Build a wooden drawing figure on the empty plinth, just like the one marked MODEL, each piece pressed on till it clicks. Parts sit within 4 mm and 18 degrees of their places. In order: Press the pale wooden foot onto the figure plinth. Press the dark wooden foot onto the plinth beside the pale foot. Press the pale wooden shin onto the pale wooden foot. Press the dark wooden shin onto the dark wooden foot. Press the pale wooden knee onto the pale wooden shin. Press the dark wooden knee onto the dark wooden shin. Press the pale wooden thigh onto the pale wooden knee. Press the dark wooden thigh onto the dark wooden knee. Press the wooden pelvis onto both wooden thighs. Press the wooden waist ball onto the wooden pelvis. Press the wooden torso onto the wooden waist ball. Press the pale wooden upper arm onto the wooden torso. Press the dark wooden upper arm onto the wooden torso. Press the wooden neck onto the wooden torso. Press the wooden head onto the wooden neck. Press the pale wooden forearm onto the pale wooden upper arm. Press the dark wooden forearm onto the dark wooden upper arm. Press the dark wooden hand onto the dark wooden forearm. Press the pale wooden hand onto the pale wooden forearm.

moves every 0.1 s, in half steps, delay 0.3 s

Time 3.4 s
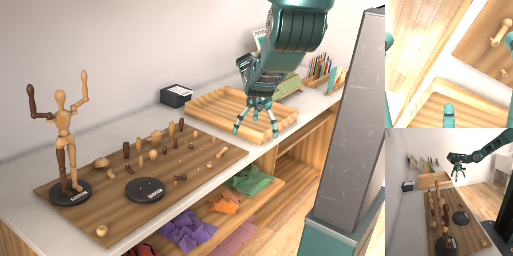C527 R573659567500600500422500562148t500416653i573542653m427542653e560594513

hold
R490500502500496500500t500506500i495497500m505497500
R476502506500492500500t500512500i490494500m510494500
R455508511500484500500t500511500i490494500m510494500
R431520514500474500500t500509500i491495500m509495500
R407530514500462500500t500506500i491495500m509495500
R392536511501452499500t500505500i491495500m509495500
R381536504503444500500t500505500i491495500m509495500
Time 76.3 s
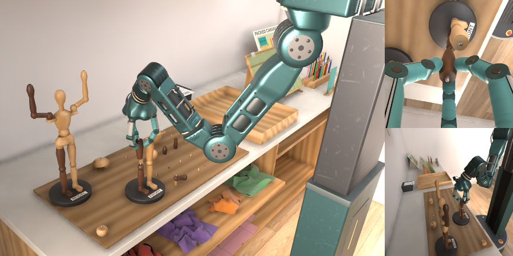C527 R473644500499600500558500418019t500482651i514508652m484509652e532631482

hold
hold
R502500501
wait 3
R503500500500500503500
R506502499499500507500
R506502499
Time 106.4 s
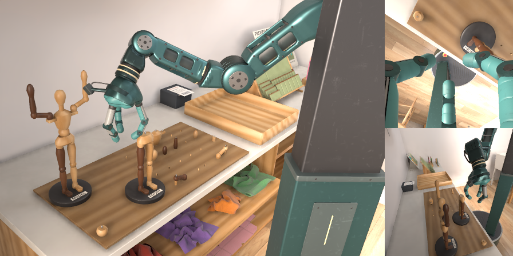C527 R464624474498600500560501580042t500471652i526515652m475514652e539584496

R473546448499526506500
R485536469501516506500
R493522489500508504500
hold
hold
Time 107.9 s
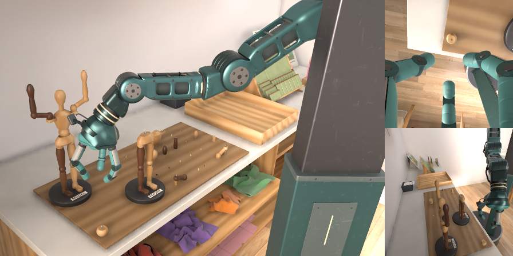C527 R453642452491600501586507550044t500470652i526515652m474515652e535580482

R500544500e500542500
R500540500e500542500
R500542500e500544500
R500544500e500546500
R500544500e500546500
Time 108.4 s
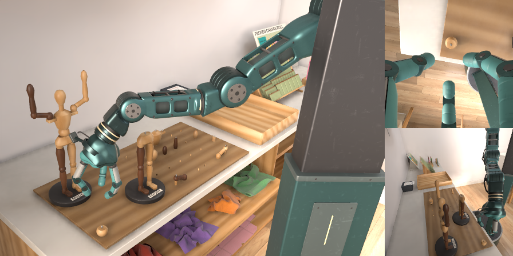C527 R453653452491600501586507550044t500470652i526515652m474515652e535589482

R500544500e500544500
R500542500e500544500
R500544500e500544500
R500544500e500546500
R500544500e502546500
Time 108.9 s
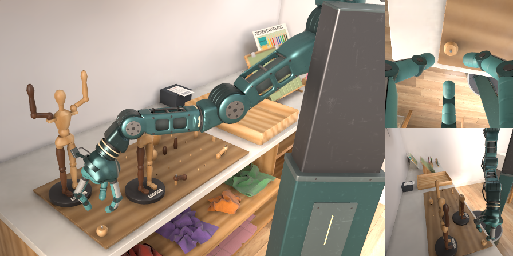C527 R453666452491600501586507550044t500470652i526515652m474515652e535603482

R500536500e502548502
R502526500e502540502
Re502522502
hold
R500500500
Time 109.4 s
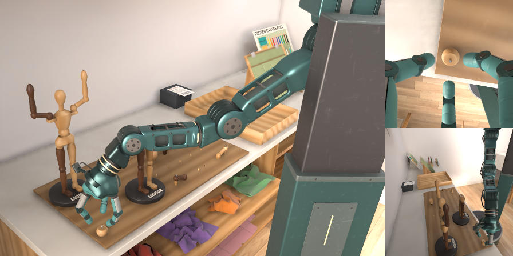C527 R452676452491600501586507550044t500470652i526515652m474515652e535613482

hold
hold
R500520502
R500540502
R502544500
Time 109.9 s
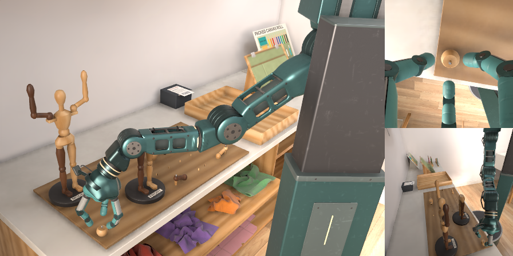C527 R453678452491600501586507550044t500470652i526515652m474515652e535615482

R500534500t500502500i498499500m502499500
R500522500t500504500i496498500m504498500
R500512500t500504500i496498500
Rt500504500i496498500m504498500
Rt500504500i496498500m504498500
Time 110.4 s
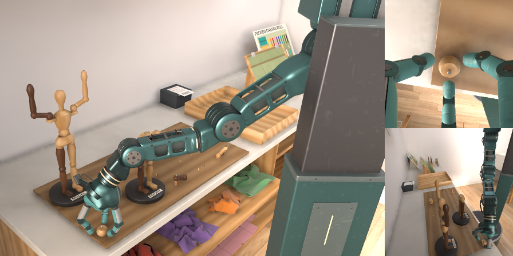C527 R453686452492600501586507550043t500470652i526515652m475515652e533612481

Rt500504500i496498500m504498500
Rt500504500i496498500m504498500
Rt500504500i499500500m501500500
R500498500t500503499i495497498m505497498
R500480500t500509496i486492493m514492493
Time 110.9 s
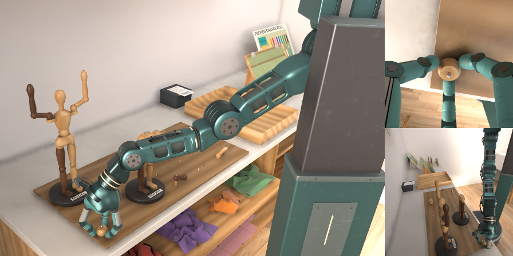C527 R453687452491600501586507550029t500478653i520512653m480511653e532611481

R500458500t500515492i479488488m521488488
R502430504500502500500t500516492i478487487m521488487
R507408509m521488488
R514390521500504500500
R521384534m520489489
R530388550500504498500
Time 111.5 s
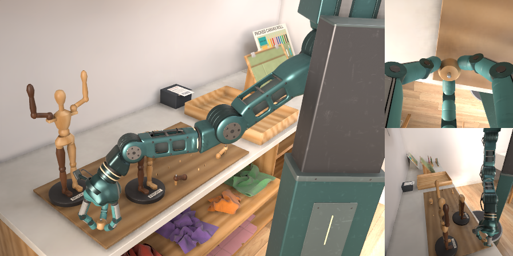C527 R453679452491600501586507550025t500480652i519511652m482510652e535615482

R537396561500504498500
R543408577502504498500
R546418586502504498500
R547430596502504498500
R547438602500504498500
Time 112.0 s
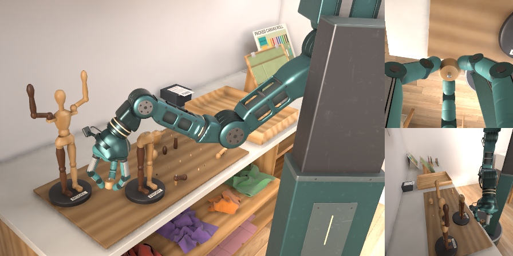C527 R459650462490600500588508547025t500480652i519511652m482510652e538621487

R545448602500504496500
R541456601
R532470590502502498500
R524484570
R514500545
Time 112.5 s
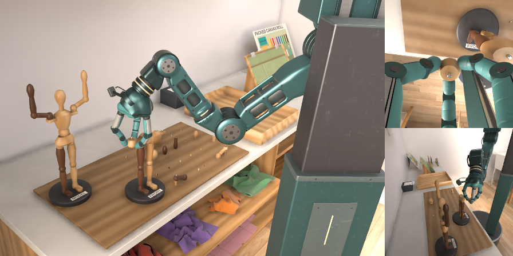C527 R472631489491600501590508544025t500480652i519511652m482510652e538624501

R506510524500502498500
R503510508
R500504502
hold
hold
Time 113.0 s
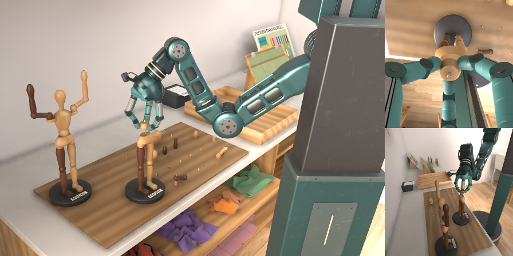C527 R477629503491600501590508543025t500480652i519511652m482510652e539625508

R502504500504500504500
R502508500509500507500
R502510500507500507500
R502510500
R502512500
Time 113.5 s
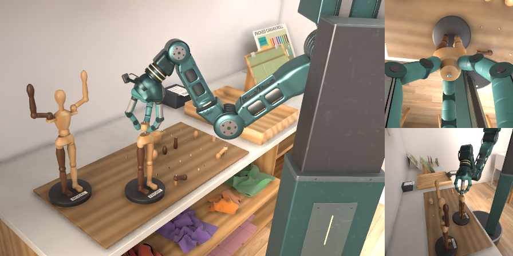C527 R477630503490599503590508543025t500480652i519511652m482510652e540625507

R500514500
R500512500m520490489
R500510500m520490489
R500508500m520490490
R500508500m520490490
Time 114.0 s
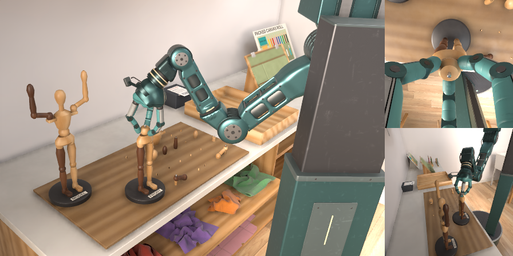C527 R477633503487599505590509543025t500480652i519511652m482510651e543628506

Rm520490490
Rm520490490
Rt500511495i483490492m515493493
R500502500t500504499i494497498m505497498
R500496502t500499500i501500500m499500500
Rt500499500
Rt500498500i501501500m499501500
R500498500i502501500m499501500
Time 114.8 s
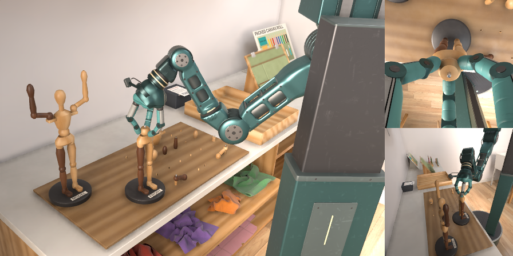C527 R477633503487599505590509543027t500479652i520511652m482510652e543628506

R500494500t500495500i505503500m495503500
R500478500t500495500m494503500
R500460502t500495500
R499458508
R498470520500500498500t500497500i502501500m498501500
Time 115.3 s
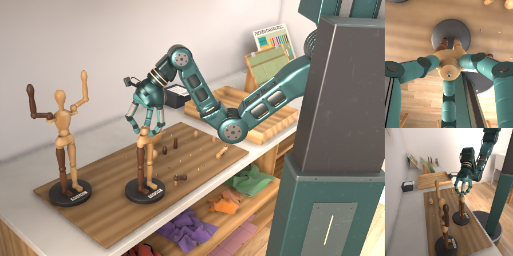C527 R477633503487599505590509543033t500475652i522513653m479512652e542628506

R498488544t500494500i505503500m495503500
R496504569498502498500
R492522595498502496500i503502500
R492536611498504496500
R492546619498504496500
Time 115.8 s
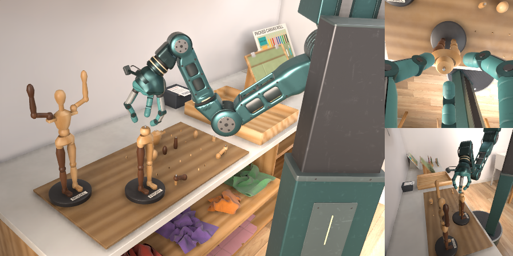C527 R477625510488599505590509543049t500467652i528516653m472516652e538623512

R494552617498504496500
R498556615499504494500
R500560614499504494500
R502564612498504496500
R504568610498504496500
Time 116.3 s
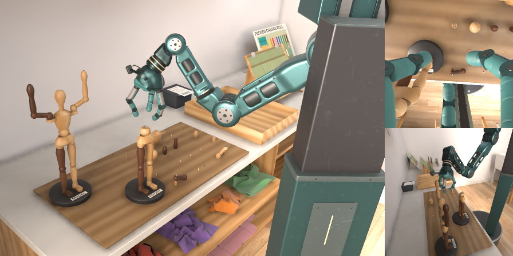C527 R475636539493600503592506539053t500465652i530517653m470518652e542623528

R505572608500504496500
R507574602500504496500
R510574591500504498500
R511570577500504498500
R507558556
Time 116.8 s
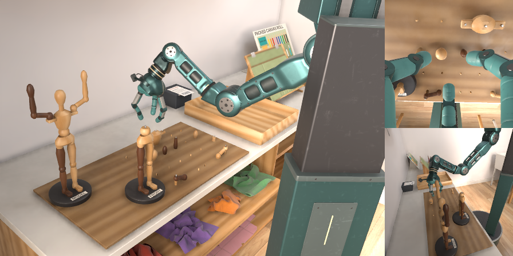C527 R476652565498600501593502536054t500465652i530517653m470518652e545621539

R505544536
R501522516
R500506504
R500500500500500500500
hold
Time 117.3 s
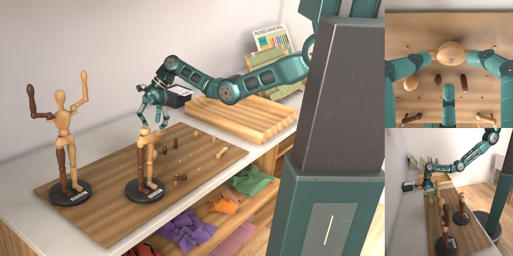C527 R478670584500600500594500534054t500465652i530517653m470518652e546615549

hold
R500524500
R500548498
R500554496
R500544498t500502500i497498500m502499500
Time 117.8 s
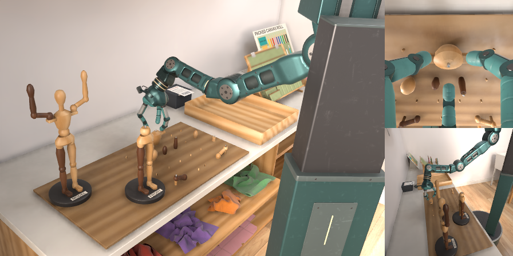C527 R478670584500600500594500534054t500465652i530517653m470518652e546614549

R500528500t500505500i495497500m504498500
R500512500
Rt500505500i495497500m504498500
Rt500504500i495497500m503498500
Rt500504500m503498500
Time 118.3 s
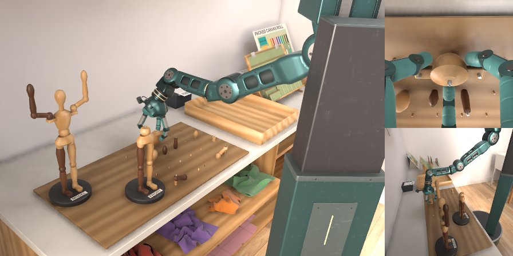C527 R478681583500600500594500534049t500467652i528516653m471517652e546614549

Rt500504500i500500499m499500500
Rt500502499i495497498m503498499
Rt500508496i486492494m512493495
Rt500514494i479488490m520488491
R500496500t500516493i477487488m522487489
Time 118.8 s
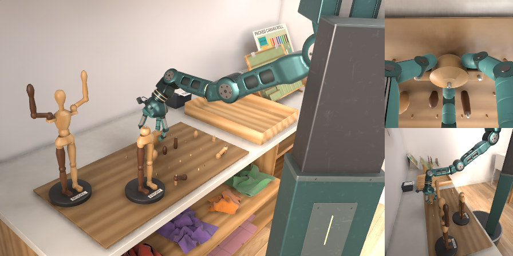C527 R478681583500600500594500534040t500473653i524514653m474515652e546614549

R500486500t500510497i484491493m516491494
R500476500
R500480500
Rt500510496i484492493m516491493
R500498500t500511495i483491492m517490492
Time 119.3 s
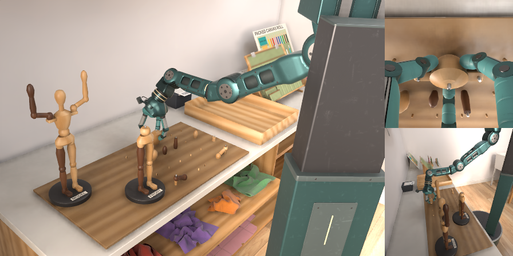C527 R478680583500600500594500534037t500475652i522513652m475514652e546614549

Rt500513495i481490491m519489491
R500498500t500515494i478488489m522487489
R500492500i478488489e500494500
R502480500i478489489e500482500
R500466500i478489489e500466500
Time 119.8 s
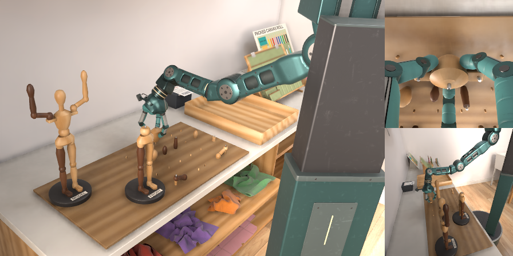C527 R478678583500600500594500534036t500475652i522513652m475514652e546614548

R502456500e500460500
R500446500t500512495i481491491m519489491e500458500
R502448500t500509496i484493493m516491493e500460500
R500456500i484493493e500460500
R500464500i484493493e500460500
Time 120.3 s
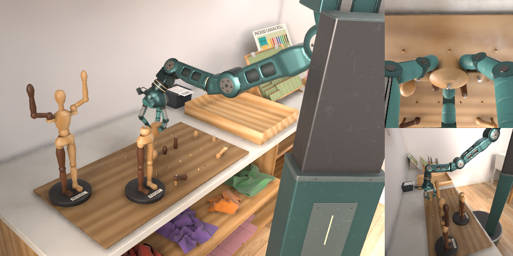C527 R478670583500600500594500534036t500475652i522513652m475514652e546609548

R500462500i484493493e500460500
R500458500i484493494e500460500
R500458500i484493494e500460500
R502460500i484493493e500460500
R500460500i484493493e500458500
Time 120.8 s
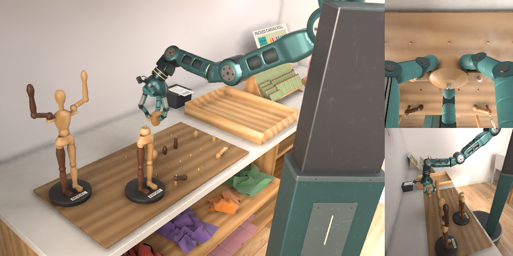C527 R478657583500600500594500534037t500475652i522513652m475514652e546596548

R500460500i484493493e500460500
R500462500i484493493m517491493e500462500
R500464500i484494493m517491493e500462500
R500472500i484494493m517491493e500460500
R500482500i484494493m517491493e500470500
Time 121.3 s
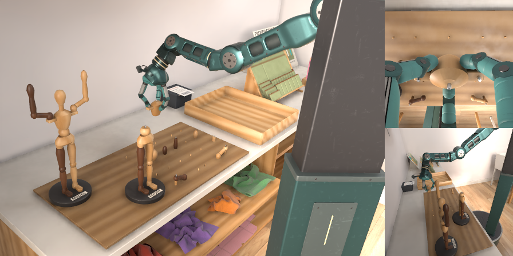C527 R478647583500600500594500534037t500475651i522513652m475514652e546585548

Ri484494493e502486500
Ri484494493
R500500500i483494493
Ri483494493m517491492
Ri483494493m517491492
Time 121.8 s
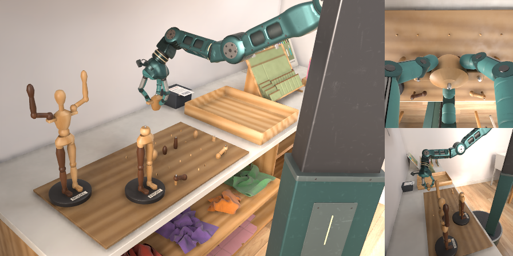C527 R478643583500600500594500534037t500475652i522513652m475514652e546579549

R501488494i483494493m517491492
R501472484i483494493
R501460464i483495493
R499452440i483495493
R499450414t500510496i482494492m518491492
R497452398t500512495i480493491m520489490
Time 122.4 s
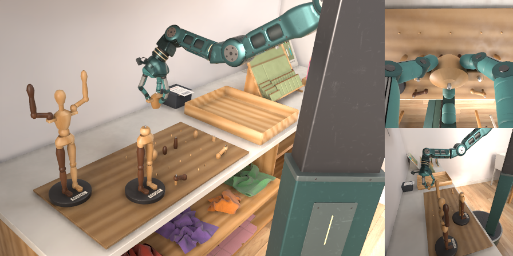C527 R478639581500600500594500534037t500475652i522513652m475514652e547581547

R498456388t500514494i478492489m522488489
R498460384500500500500t500515494i477491489m523488488
R498464382i477491489
R496466384i477492489
R496468382i477492489m523488489
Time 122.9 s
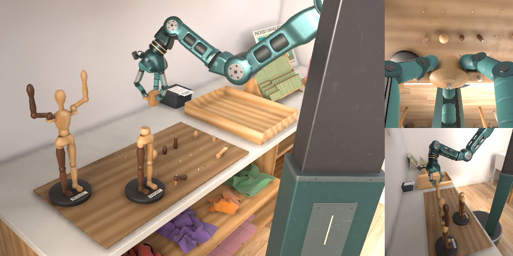C527 R477627557500600500594500534036t500475651i522513652m475514652e549592535

R498470382i477492489m523488489
R498476384498498498500i477492489
R498480388i477492489
R497486402i477492489m523488488
R499492422t500512496i480494492m520490491
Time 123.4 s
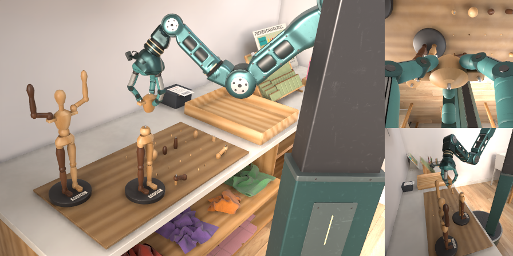C527 R477619525499600501594500534036t500475651i522513652m475514652e548596519

R499502448t500509497i484496494m517491493
R499512470i484496494m518491492
R499512488i484496493m518491492
Ri483496494m518491492
Ri483496494
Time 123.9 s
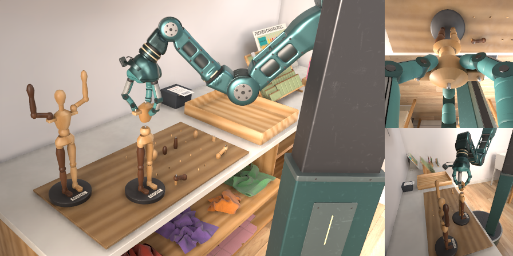C527 R476618504500600500594500535036t500475652i522513652m475514652e547597507

Ri483496494
Ri483496494
R502502502i483496493
R502506502i483496493
R500508502500498500500i483496493
R500510502i483496494m518490492
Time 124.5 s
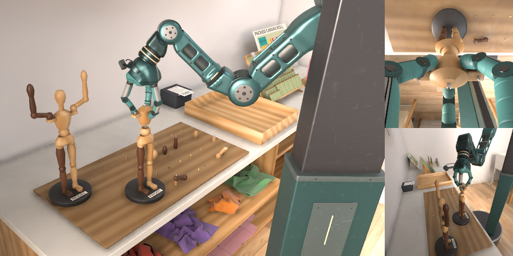C527 R476618503500600500594500535037t500475652i522513653m475514652e547597507

R500510500i483496494m518490492
R500512500i483496494
R500510500i483496493
R500510500i483496493
R502510500i482496493m519490491
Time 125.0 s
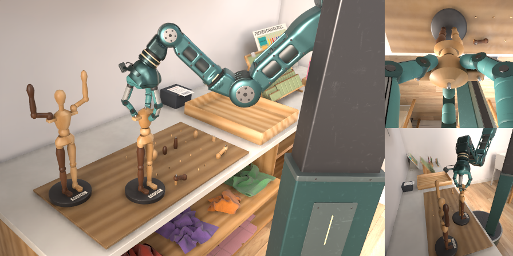C527 R476621504500600500593500536037t500475652i522513653m475514652e548598507

Rt499512495i480495492m521489490
Rt499514494i478493490m523488488
Ri477493490m524487488
Ri479491490m522488489
R500504500t500506498i489497496m511494496
R500498500t500499500i500500501m500500501
R500496500i501501500m499500500
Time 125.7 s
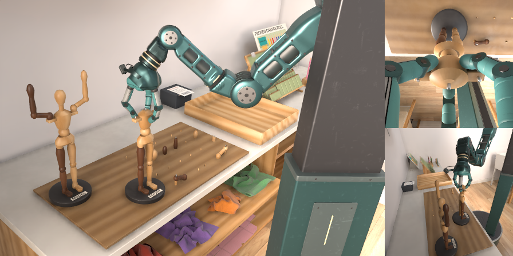C527 R476622504500600500593500536036t500475652i522513652m475514652e549599507

Rt500498500i501501500m499501500
Rt500498500i502501499m499501499
Rt500497500i503501500m498501500
R502484500t500495500i505503500m496502500
R500462500t500495500m497502500
R500446502m499501500
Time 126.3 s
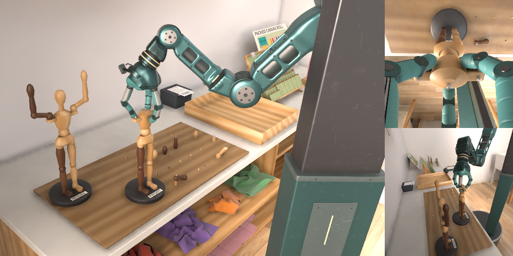C527 R476622504500600500593500536042t500472652i524514652m473516652e549598507

R505444506500498500500t500499501i499499500
R516456517t500504501i495497500m505497501
R527474532500496502500t500504500m509495500
R543498551498492504500t500506500i495497500m505497500
R558518567498490504500t500506500i496498500m505497500
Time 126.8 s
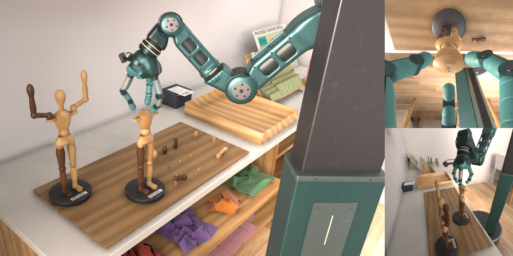C527 R477611505500600500593500536050t500467653i528516653m470517652e545595509

R571538576496486504500t500501500i498499500m501499500
R575552580496484504500t500506498i492495497m508495497
R577562580496482504500t500501500i499499500m501500500
R577566576497482506500t500506499i494497498m505497498
R576570572497482506500t500499501i503502501m498501501
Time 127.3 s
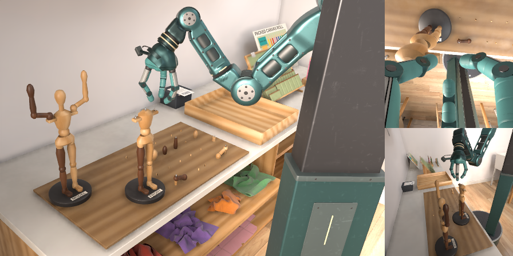C527 R489613518496600498590504543035t500474653i522513653m477513653e554601516

R576572568497480506500
R576576566496480504500
R574578564496482504500
R574582562494482505500
R573584558494484505500
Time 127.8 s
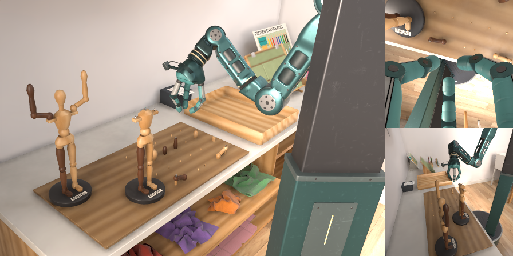C527 R511632539490599493580512559030t500476653i520512652m480512652e579611521

R573586554496484504500
R571590552496484504500
R564590547496486504500
R554584540498490502500
R538572527500492500500
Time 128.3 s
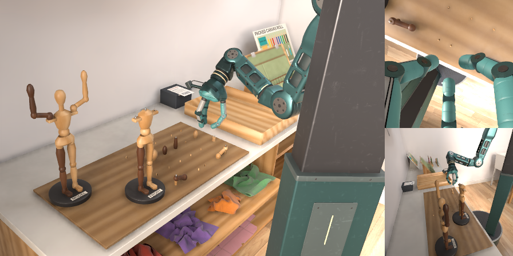C527 R530654555486598486569519570032t500476653i521512652m479512652e589613523

R521556516500494500500
R509536507500496500500
hold
R502502500
hold
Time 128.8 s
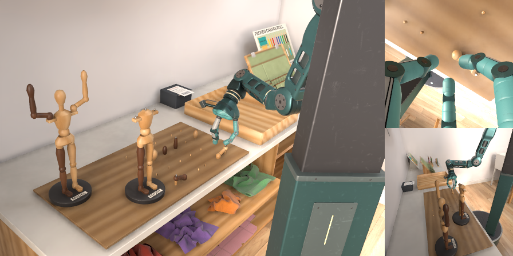C527 R541672562485597482563523574032t500476653i521512652m479512652e590612527

R500500500
R500518500
R500544500
R500558498
R500556498t500501500
